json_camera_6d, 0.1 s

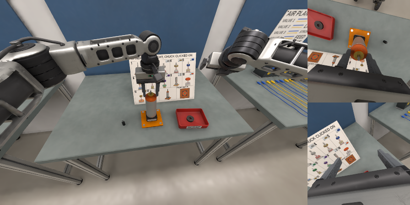R 278 -150 459, 23 -7 97, 95 21 -21, 110. L -14 -41 474, 0 70 71, -100 7 -7, 47. Base. Head 0 46. Camera 511, 0 -70 -72
{"right": {"position": [0.278, -0.150, 0.459], "rotation": [0.192, -0.974, -0.120, 0.955, 0.213, -0.208], "gripper": 0.110}, "left": {"position": [-0.014, -0.041, 0.474], "rotation": [0.096, 0.710, -0.698, -0.995, 0.069, -0.068], "gripper": 0.047}, "base": [0.000, 0.000, 0.000], "head": [-0.001, 0.802]}

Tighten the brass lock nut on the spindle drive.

{"right": {"position": [0.278, -0.150, 0.459], "rotation": [0.191, -0.974, -0.120, 0.955, 0.213, -0.208], "gripper": 0.110}, "left": {"position": [-0.015, -0.058, 0.457], "rotation": [0.088, 0.711, -0.698, -0.996, 0.062, -0.061], "gripper": 0.049}, "base": [0.000, 0.000, 0.000], "head": [-0.002, 0.801]}
